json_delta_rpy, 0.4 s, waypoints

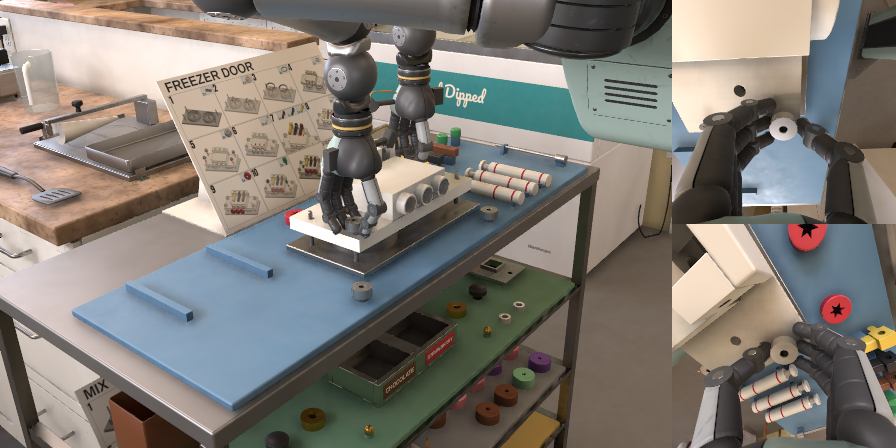R 542 -151 92, 0 0 -100, 88 -48 0, 25, tips 0 -22 145, 23 19 146, 0 21 147, -23 19 146. L 445 139 92, 0 0 -100, -99 12 0, 25, tips 0 21 144, 23 -18 146, 0 -21 146, -23 -18 146. Base. Camera -230 931 566, 61 -67 -42, -75 -66 -4

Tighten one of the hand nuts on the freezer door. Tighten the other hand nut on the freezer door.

{"right": {"position": {"x": 0.5, "y": 0.9, "z": 0.4}, "rotation": {"roll": -0.1, "pitch": 0.0, "yaw": -9.0}, "grip": 0.06, "thumb": {"thumb_x": 0.0, "thumb_y": 22.0, "thumb_z": -9.1}, "index": {"index_x": 0.0, "index_y": -9.7, "index_z": -3.0}, "middle": {"middle_x": 0.0, "middle_y": -14.9, "middle_z": -4.8}, "ring": {"ring_x": 0.0, "ring_y": -10.4, "ring_z": -3.0}}, "left": {"position": {"x": -0.1, "y": -0.1, "z": 0.2}, "rotation": {"roll": -0.1, "pitch": 0.0, "yaw": -9.1}, "grip": 0.06, "thumb": {"thumb_x": 0.0, "thumb_y": -22.0, "thumb_z": -9.2}, "index": {"index_x": 0.0, "index_y": 10.1, "index_z": -3.2}, "middle": {"middle_x": 0.0, "middle_y": 13.0, "middle_z": -4.0}, "ring": {"ring_x": 0.0, "ring_y": 10.7, "ring_z": -3.1}}, "base": {"forward": 0.0, "left": -0.1, "turn_left": 0.0}}
